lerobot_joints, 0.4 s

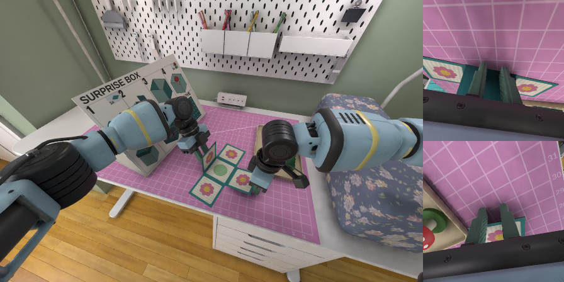R joints 125 43 -102 116 84 -79 21, 465 -176 20, 0 0 -100, -79 61 0, 22. L joints 113 7 -82 53 104 -84 -84, 587 -19 21, -30 -38 -88, 79 -61 0, 22. Torso joints 255. Base. Camera 240 -7 467, 70 -6 -71, -9 -100 0
{"right_j1.pos": 124.9, "right_j2.pos": 42.9, "right_j3.pos": -101.8, "right_j4.pos": 116.0, "right_j5.pos": 83.7, "right_j6.pos": -79.1, "right_j7.pos": 21.2, "right_grip.pos": 20, "left_j1.pos": 112.6, "left_j2.pos": 6.5, "left_j3.pos": -81.9, "left_j4.pos": 53.2, "left_j5.pos": 103.9, "left_j6.pos": -83.5, "left_j7.pos": -83.9, "left_grip.pos": 20, "t1.pos": 255.3, "forward.pos": 0.0, "left.pos": 0.0, "turn_left.pos": 0.0}

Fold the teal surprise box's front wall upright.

{"right_j1.pos": 129.0, "right_j2.pos": 40.0, "right_j3.pos": -100.5, "right_j4.pos": 114.0, "right_j5.pos": 88.4, "right_j6.pos": -81.6, "right_j7.pos": 21.3, "right_grip.pos": 20, "left_j1.pos": 112.9, "left_j2.pos": 6.6, "left_j3.pos": -82.8, "left_j4.pos": 52.8, "left_j5.pos": 105.9, "left_j6.pos": -82.9, "left_j7.pos": -84.7, "left_grip.pos": 20, "t1.pos": 254.6, "forward.pos": 0.0, "left.pos": 0.2, "turn_left.pos": 0.0}
